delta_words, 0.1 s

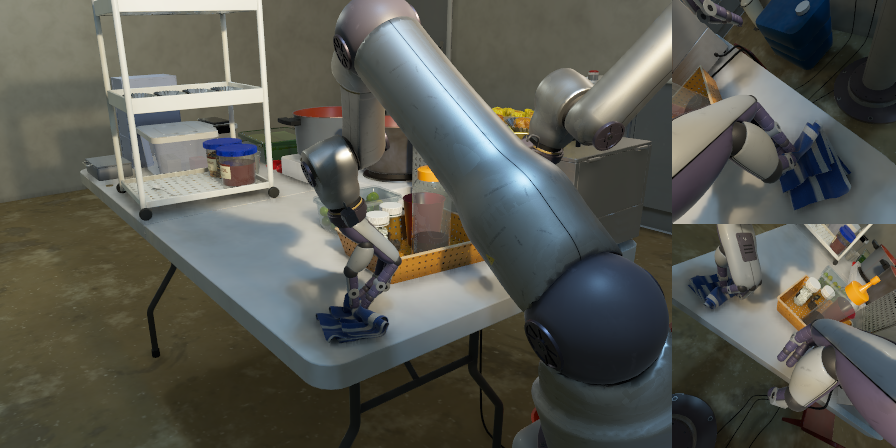R 278 346 899, 12 98 -18, -57 21 79, 44, tips 16 21 137, 25 81 138, 6 81 137, -15 82 134. L 36 446 897, -26 96 -9, -90 -28 -33, 0, tips 16 -34 135, 22 -49 136, 5 -50 137, -12 -52 134. Camera 481, -1 32 95, 100 3 0

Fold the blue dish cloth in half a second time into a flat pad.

Rt500500500i500500500m500500500r500500500 L left 4 down 3 near 2 tipaway 0t503478493i499512494m500505497r500500500
